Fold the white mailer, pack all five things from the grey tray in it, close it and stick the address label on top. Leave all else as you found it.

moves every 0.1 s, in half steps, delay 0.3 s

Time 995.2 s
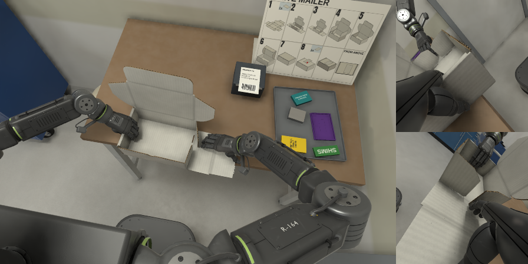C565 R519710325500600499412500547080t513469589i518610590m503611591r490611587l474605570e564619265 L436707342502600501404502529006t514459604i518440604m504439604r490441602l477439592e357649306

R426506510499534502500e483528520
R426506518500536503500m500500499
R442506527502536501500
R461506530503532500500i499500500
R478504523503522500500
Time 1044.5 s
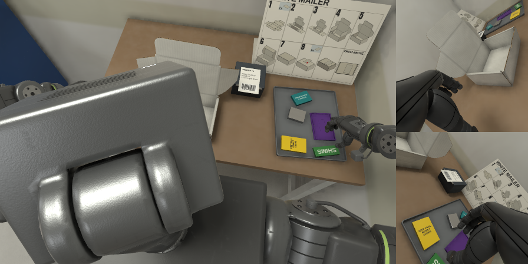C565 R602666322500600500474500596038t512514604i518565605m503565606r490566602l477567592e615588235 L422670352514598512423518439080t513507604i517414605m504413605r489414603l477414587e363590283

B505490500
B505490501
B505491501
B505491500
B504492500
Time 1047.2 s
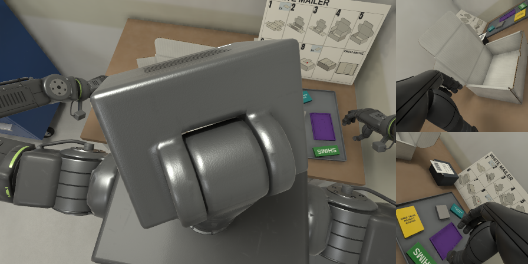C565 R616666327500600500473500596038t512514604i518565605m503565606r490566602l477567592e629588240 L435670357514598512423518438080t513507604i517414605m504413605r489414603l477414587e377590287

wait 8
L501498498
L513498500500506500500
L530500502501514498500
L550500506501524496500
Re500498500 L567498510502530494500e503558534
L578494514504534493500e506576536
L578492514505534491500e510590532
L567488518507530492500e510608519
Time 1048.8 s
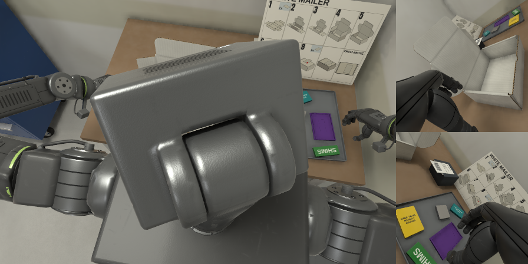C565 R616666327500600500473500596038t512514604i518565605m503565606r490566602l477567592e629588240 L442670358517598511417520448080t513507604i517414605m504413605r489414603l477414587e377596291

L544488519508522494500e516620506
L513490522510510495500e518626482
L478498523507498498500e523624464
L442506519503486500500e524616444
L414514511499478504500e526602433
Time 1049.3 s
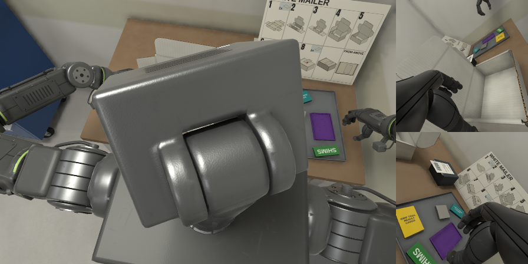C565 R616666327500600500473500596038t512514604i518565605m503565606r490566602l477567592e629588240 L455668362523597511410526466080t513507604i517414605m504413605r489414603l477414587e379618294

L395522499495472506500e525586424
L389526489492470509500e524566426
L398526481491470511500e519548435
L418522479491476511500e515532449
L446514483493484508500
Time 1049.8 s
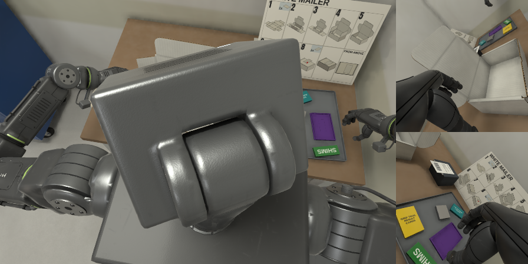C565 R616666327500600500473500596038t512514604i518565605m503565606r490566602l477567592e629588240 L438671364520597513415524453080t513507604i517414605m504413605r489414603l477414587e384639281

L471506491
hold
hold
hold
hold
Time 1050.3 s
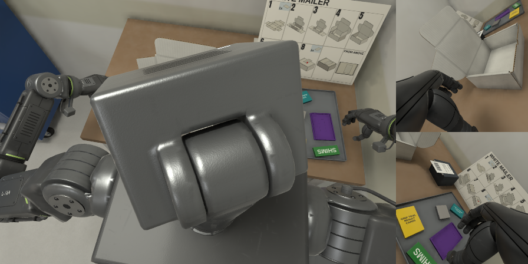C565 R616666327500600500473500596038t512514604i518565605m503565606r490566602l477567592e629588240 L427674361515598510420518443080t513507604i517414605m504413605r489414603l477414587e386643274

L501498498
hold
L500498500
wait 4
Rt500496501i500504501m500502500r500499500
Rt500489501i501512501m501508500r500487495l501493499
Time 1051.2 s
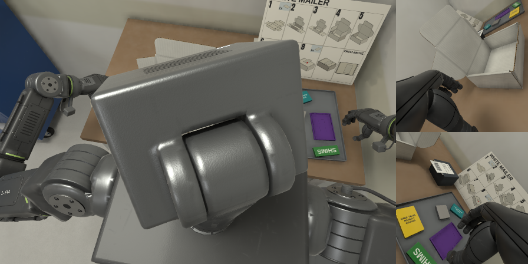C565 R616666327500600500473500596039t512514604i518565605m503565606r490566602l477567592e629588240 L427674361514598511420518443080t513507604i517414605m504413605r489414603l477414587e386643274

Rt500482500i502519500m502517501r501473480l504476491
Rt500481498i502518498m502520500r502472464l506466473
Rt500486498i501511498m501516499r501483465l504476463
Rr500495476l501492473
Rm500503499r501499492l500500486
hold
R497502503500496500500t500503501i500496501m500497500r500501498l500500497
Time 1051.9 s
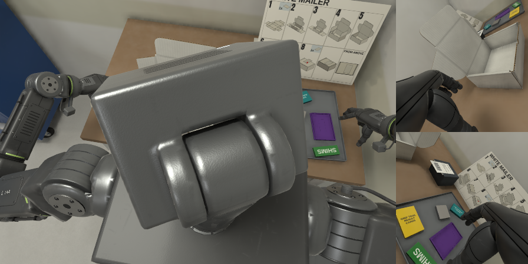C565 R616666327500600500473500596080t512491604i520588605m505588606r491533563l482532559e629588240 L427674361514598511420518443080t513507604i517414605m504413605r489414603l477414587e386643274

R486514520500484500500t500505502r500501497
R476528537500470500500t501519503i500489502m500490501r500500497l501500498
R467536554500460500500t500502500i500499500m500497500r500500499l501500500
R465540559500456500500
R465538559500456500500
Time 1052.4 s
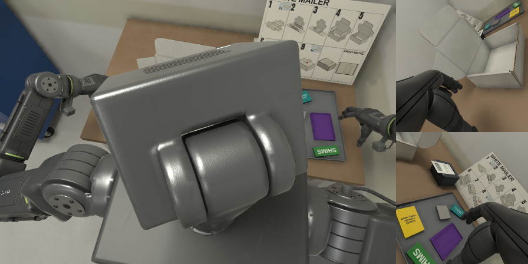C565 R615667329500600500469500595079t512494604i520585606m505587605r492534556l482532550e630592242 L427674361514598511420518443080t513507604i517414605m504413605r489414603l477414587e386643274

R466538555500454500500t500497500
R466536552503454500500
R463538552503454500500
R463538555501456498500
R465540557500456500500
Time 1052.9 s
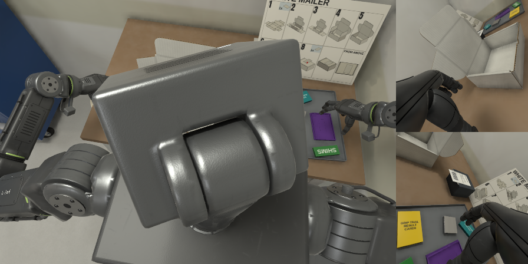C565 R608675341500600499441501581078t512494604i520584605m505584605r492534556l483532550e632611255 L427674361514598511420518443080t513507604i517414605m504413605r489414603l477414587e386643274

R466540558500456500500
R467542556500454500500
R468542559501454498500
R470538556501458498500
R477524539501472498500
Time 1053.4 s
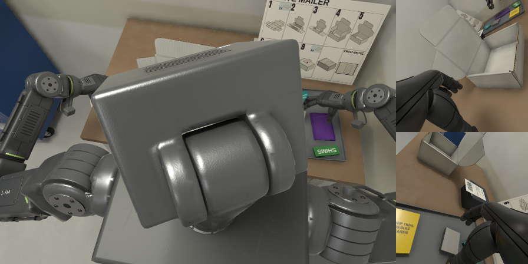C565 R601684353499600499418500557077t513494605i520584605m505584605r492534556l483532550e627627272 L427674361514598511420518443080t513507604i517414605m504413605r489414603l477414587e386643274

hold
hold
hold
hold
R501506498
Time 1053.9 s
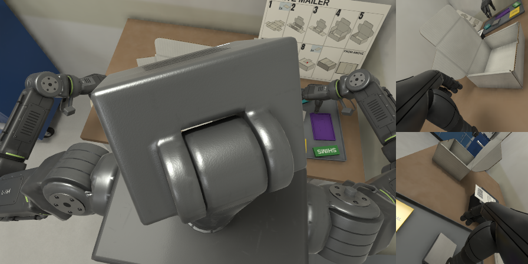C565 R596690362500600499407500537077t513494605i520584605m505584605r492534556l483532550e621634283 L427674361514598510420518443080t513507604i517414605m504413605r489414603l477414587e386643274

R503532503e491510511
R503562505500498500500e480520520
R502580507
R502582504
R500568500
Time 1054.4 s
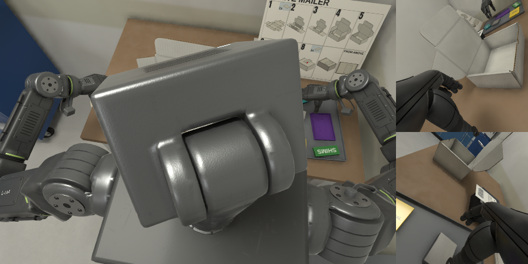C565 R596693362500600500407500537077t513494605i520584605m505584605r492534556l483532550e619635284 L427674361514598511420518443080t513507604i517414605m504413605r489414603l477414587e386643274

R498550499
R498528499
hold
hold
hold
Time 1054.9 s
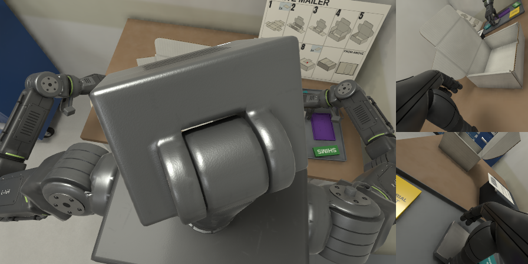C565 R596707363500600500407500537077t513494605i520584605m505584605r492534556l483532550e615641287 L427674361514598511420518443080t513507604i517414605m504413605r489414603l477414587e386643274

Rt500502500i500497500m500497500
Rt500504500i500495500m500495500
Rt500504500m500495500
Rt500503500i500496500m500495500
Rt500503500i500496500m500495500
Rt500503500i500495500m500495500
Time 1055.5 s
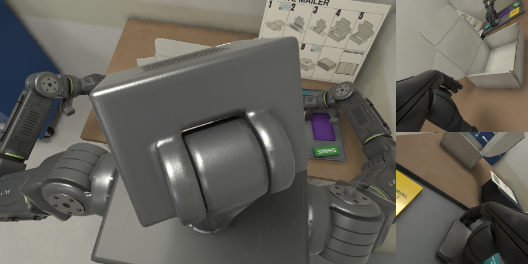C565 R596708363500600500407500537069t513498605i520579605m505581605r492534556l483532550e614641288 L427674361514598511420518443080t513507604i517414605m504413605r489414603l477414587e386643274

Rt500503500i500496500m500495501
Rt500503500i500496500m500495501
Rt500503500i500495500m500495500
Rt500498500i500499500m500495500
Ri500501500m500495500
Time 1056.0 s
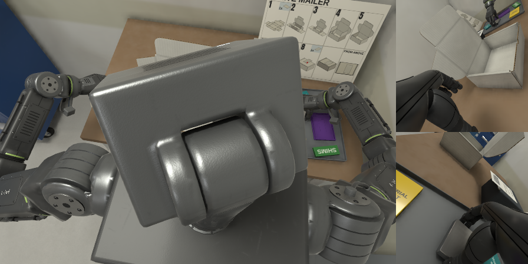C565 R596708363500600500407500537059t513502605i520573605m505574606r492534556l483532550e615641287 L427674361514598511420518443080t513507604i517414605m504413605r489414603l477414587e386643274

Rt500508500i500497500m500497499r500500499l500500499
Rt501517500i500492500m500494499r500500498l500500498
Rt501523498i499489499m500490498r500500497
Rt501521499m500489498l501500498
Rt501521498i499488499m500488498r500500498l501500498
Rr500500498
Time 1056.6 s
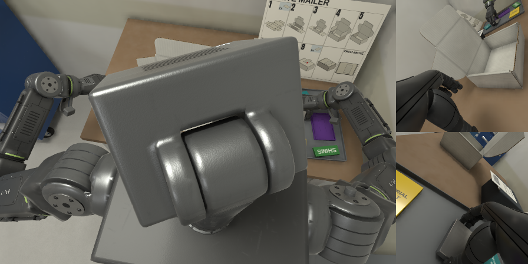C565 R596708363500600500407500537055t513504605i520571605m505571605r492534554l482533549e614641288 L427674361514598511420518443080t513507604i517414605m504413605r489414603l477414587e386643274

Rr500500498l500500498
hold
Ri499489499r500500498l500500498
hold
Rr500500498l500501498
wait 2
R500490497t500522498r500501499l500501499
R500482494
R498474496
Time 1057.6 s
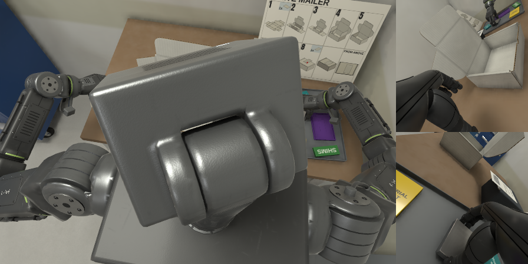C565 R596708363500600500407500537055t513503605i520571605m505571605r492533548l482534544e614641288 L427674361514598511420518443080t513507604i517414605m504413605r489414603l477414587e386643274

R498466496
R498434496r499501499l500501500
R495402493
R473390485
R447402473500498500500
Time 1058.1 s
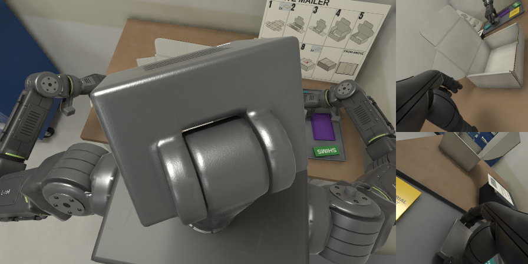C565 R596702362500600500407500537055t512503605i520571605m505571605r492534547l482535543e617638286 L427674361514598511420518443080t513507604i517414605m504413605r489414603l477414587e386643274

R418432464499496502500e522472477
R397456457499494502500
R380476455499494502500
R369484453499492502500
R363488456500492503500
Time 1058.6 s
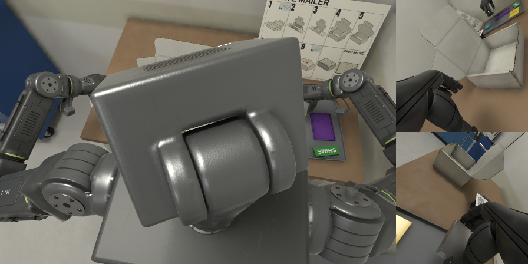C565 R585685357501600500406501535055t512503605i520571605m505571605r491535547l482535543e623631280 L427674361514598511420518443080t513507604i517414605m504413605r489414603l477414587e386643274

R362488458500492503500
R364490462500494503500
R363492466500494503500
R364492478502494501500
R366492487500492500500
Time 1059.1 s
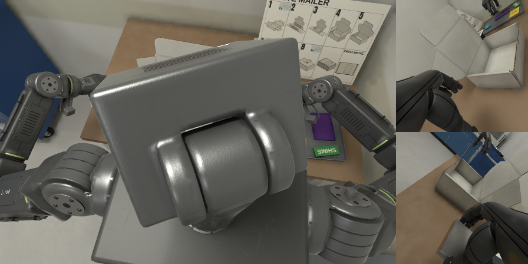C565 R558682349501600500405501530055t512503605i520571605m505571605r491535547l482535543e621634282 L427674361514598511420518443080t513507604i517414605m504413605r489414603l477414587e386643274

R369494506500492500500t502522498r500501500e434534577
R372498520500492500500e424530582
R373502534502492501500
R374504542502492501500
R372508545
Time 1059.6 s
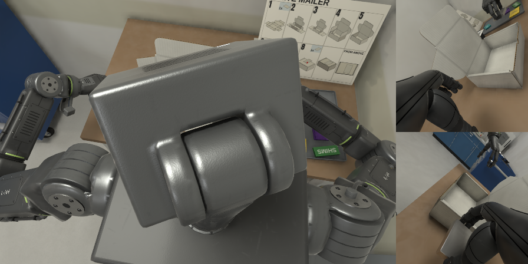C565 R530682347501600499403501526055t513503605i520571605m505571605r491536547l482535543e609642296 L427674361514598511420518443080t513507604i517414605m504413605r489414603l477414587e386643274

R375518541
R397546530502498501500
R428580522
R463608513
R488620505
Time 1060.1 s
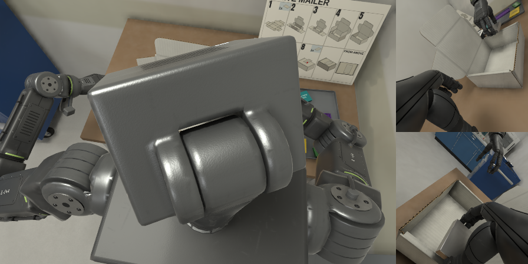C565 R504685356501600499402501522055t513503605i520571605m505571605r491536547l482535543e588647311 L426674361514598510420518443080t513507604i517414605m504413605r489414603l477414587e386643274

R499602502
R503572500
R503538500
hold
R501504498
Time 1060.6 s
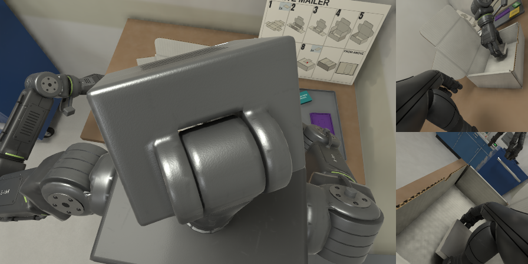C565 R499706358500600499402500521055t513503605i520571605m505571605r491536547l482535543e579654309 L427674361514598511420518443080t513507604i517414605m504413605r489414603l477414587e386643274

hold
hold
hold
Rt500522498
hold
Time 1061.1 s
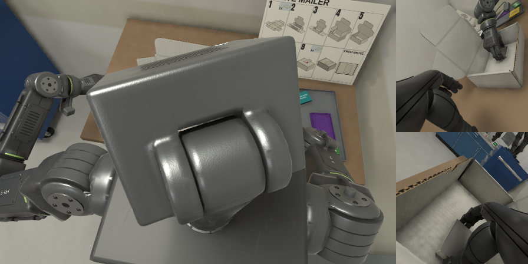C565 R499708358500600500402500522055t513503605i520571605m505571605r491536547l482535543e578655308 L427674361515598511420518443080t513507604i517414605m504413605r489414603l477414587e386643274

R504498498
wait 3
Rt500516500i500492500m500492499
Rt500506500i500497500m500497500
Rt500499500i500501500m500501500
Rt500499500m500501500
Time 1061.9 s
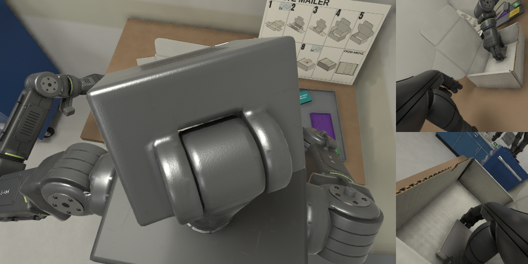C565 R499708358500600500402500522055t513503604i520571605m505571605r491536547l482535543e579655308 L427674361515598511420518443080t513507604i517414605m504413605r489414603l477414587e386643274

Rt500499500i500502500m500502500
Rt500498500i500503500m500502500
Rt500495500i500507500m500507500r500499501l500499501
Rt500495500i500508500m500508500r500499504l500500502
Rt500498500r500499503l500499503
Rm500503500r500499505l501497503
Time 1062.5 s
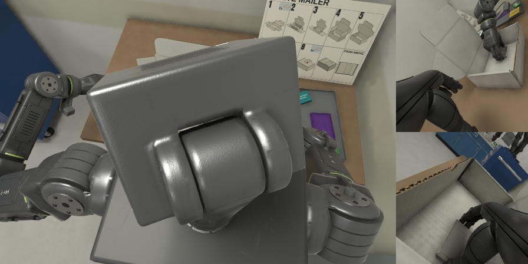C565 R499708358500600500402500522064t512498604i520576605m505575605r491536547l482535543e579655308 L427674361515598511420518443080t513507604i517414605m504413605r489414603l477414587e386643274

R500494497r500499504l501498504
R500468497r500500504
R501436498r500500502l500500502
R503404500
R508388497500502500500r500500501l500500501e529460525
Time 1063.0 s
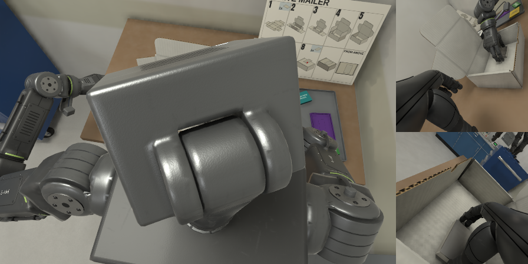C565 R499707358500600500402500522072t512496604i520581605m505581605r492534554l482533548e579655308 L427674361515598511420518443080t513507604i517414605m504413605r489414603l477414587e386643274

R530390486500506500500
R555406473500514500500
R582436463499526502500
R600464457499536502500
R610484458497544500500
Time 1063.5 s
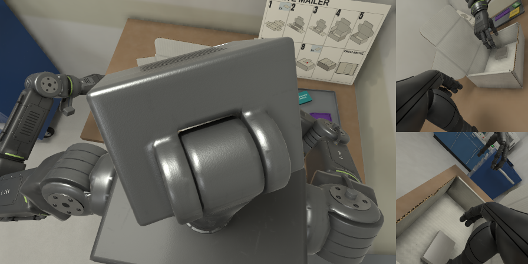C565 R503687357500600500403500525072t512496604i520581605m505581605r492534555l482533550e587648311 L427674361515598510420518443080t513507604i517414605m504413605r489414603l477414587e386643274

R613494460498546499500
R619498465498546499500
R625500471498544499500
R630502477498542499500
R634506486500540500500
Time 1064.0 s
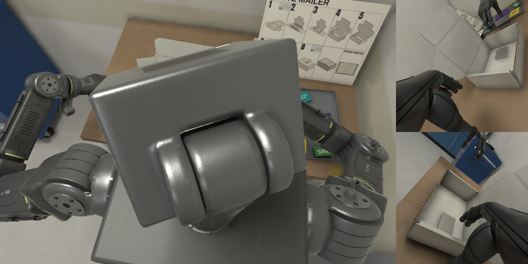C565 R524682349500600500414500552072t512496604i520581605m505581605r492534556l482533550e606646296 L427674361515598511420518443080t513507604i517414605m504413605r489414603l477414587e386643274

R635508500500538500500
R636510514500536500500
R633508530498534499500
R629508540498532499500
R626508550498530499500
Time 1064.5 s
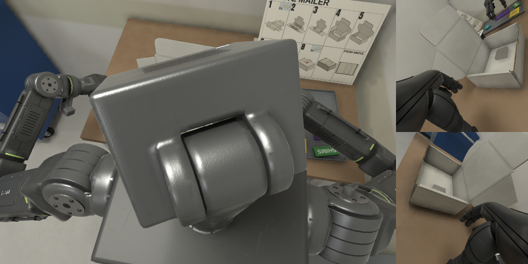C565 R551683348499600500433500574072t512496604i520581605m505581605r492534556l482533550e620638278 L427674361515598511420518443080t513507604i517414605m504413605r489414603l477414587e386643274

R622510557501528498500
R616512565501524498500
R612516570501522498500
R608520577501520498500
R604520581501518498500
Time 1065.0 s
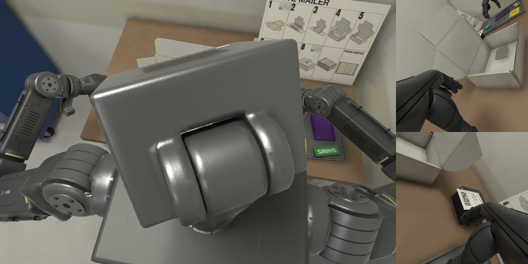C565 R577685359499600499450500586072t512496604i520581605m505581605r492534556l482533550e624632274 L427674361514598511420518443080t513507604i517414605m504413605r489414603l477414587e386643274

R598518589501516498500
R588516588501514498500
R559512564501510498500
R531506535
hold
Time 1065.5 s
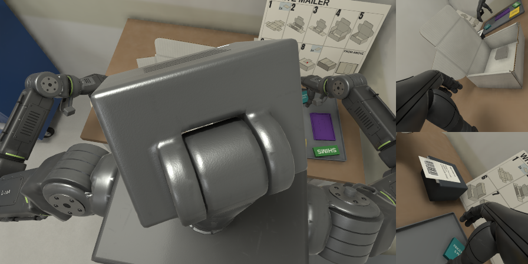C565 R598689376499600499461501592072t512496604i520581605m505581605r492534556l482533550e620635283 L427674361514598511420518443080t513507604i517414605m504413605r489414603l477414587e386643274

hold
hold
hold
hold
hold
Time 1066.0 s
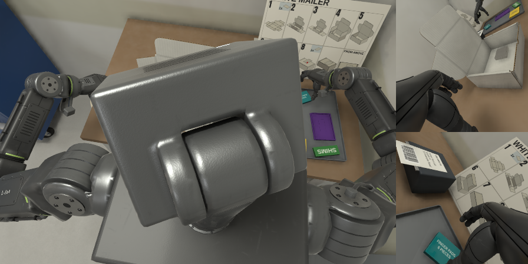C565 R602690381500600500463500593072t512496604i520581605m505581605r492534556l482533550e618636287 L427674361514598511420518443080t513507604i517414605m504413605r489414603l477414587e386643274

R498498499
hold
R498500499
R498500499
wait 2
R501528498500504500500t500503500i500497500m500497500e495504503
R501556498500508500500t500505500i500495500m500495500
R503578497t500504501i500499500m500498500
R503578497t501517500i499492500m500492499r500500498l500500499
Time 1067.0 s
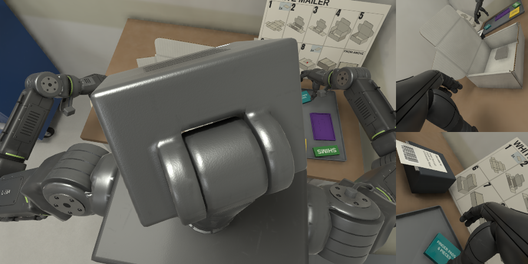C565 R602690381500600500463500593072t512497604i520581605m505581605r492534556l482533550e618636287 L427674361514598511420518443080t513507604i517414605m504413605r489414603l477414587e386643274

R501566496t500504500i500498500m500498500r500500499l501500500
R500548497t501513499i500493500m500493499r500500498l501501499
R500528497t500493499i500503500m500503500r500500501l500500501
Ri500503500l500500501
hold
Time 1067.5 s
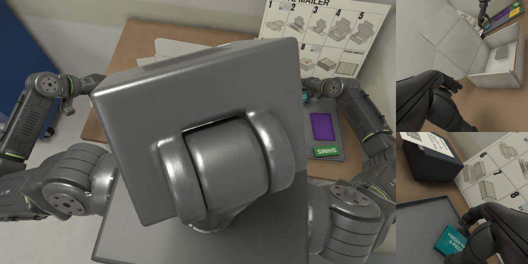C565 R602705381500600499466501594053t513509605i520574605m505574605r492534554l482533549e614641289 L427674361514598511420518443080t513507604i517414605m504413605r489414603l477414587e386643274

hold
hold
Rt500505500i500498500m500497500
Rt500507500i500496499m500495500
Ri500496500m500495500
Rt500505500i500495500m500495500
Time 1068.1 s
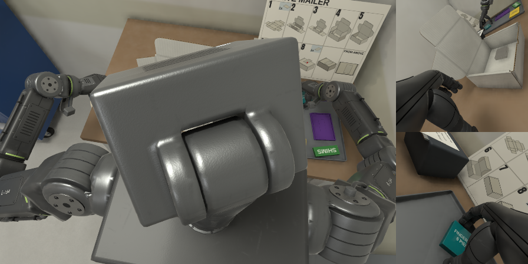C565 R602707381500600500466500594061t513503604i520576606m505576605r492534555l482533550e613642289 L427674361514598511420518443080t513507604i517414605m504413605r489414603l477414587e386643274

Rt500505500i500494500m500495500
Rm500495500
Rt500499500i501500500m500500501
Rt500508500i500497500m500497500r500500499l500500499
Rt501517498i499493500m500493499r500500497l500500498
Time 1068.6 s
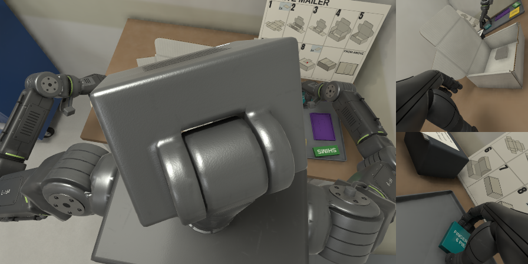C565 R602707381500600500466500594046t513511604i520569605m505569605r492534555l482533550e613642289 L427674361514598511420518443080t513507604i517414605m504413605r489414603l477414587e386643274

Rt501522496i499490499m500490497l501500498
Ri499490499r500500498l501500498
Rt501521495i499488498m500488497r500500498l501500498
Rr500500498
Rt502521496r500500498l500500498
hold
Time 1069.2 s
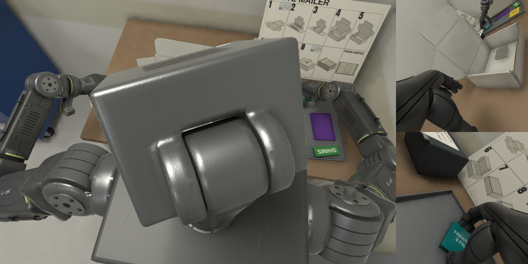C565 R602707381500600500466500594043t513513604i520568605m506568605r492534552l483533547e613642289 L427674361514598511420518443080t513507604i517414605m504413605r489414603l477414587e386643274

Ri499489499m499489498r500500498l500500498
hold
hold
R498484499t502522495r500501498l500501499
R498466499
R498430499
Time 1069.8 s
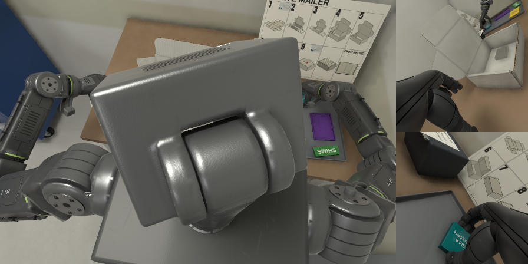C565 R602707381500600500466500594043t513512604i520568605m505568605r492534549l482533544e613642289 L427674361514598511420518443080t513507604i517414605m504413605r489414603l477414587e386643274

R497402497
R483392483502494501500
R460404463502488501500
R433432443500480500500
R411458429500474500500
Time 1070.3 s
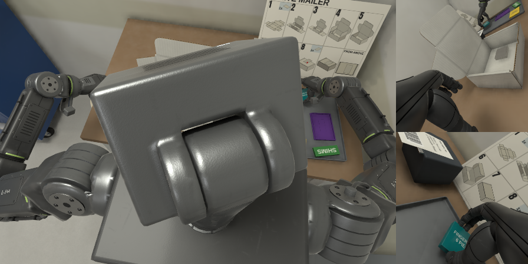C565 R602696381500600500466500594042t513513604i520568605m505568605r492535548l482534544e617637286 L427674361514598511420518443080t513507604i517414605m504413605r489414603l477414587e386643274

R396476419499470502500
R387484416499468502500e516488469
R382486420499466502500
R382488425499466502500
R380490428499464502500
